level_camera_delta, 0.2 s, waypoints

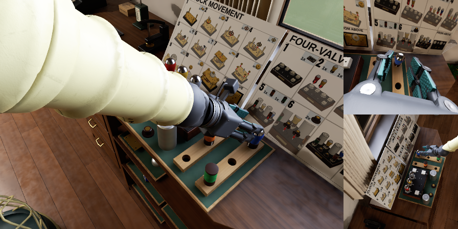R 179 449 384, 71 63 32, 41 0 -91, 46. Camera 596, -1 73 68, 100 1 0

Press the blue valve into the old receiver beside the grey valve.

R513516508500500500510
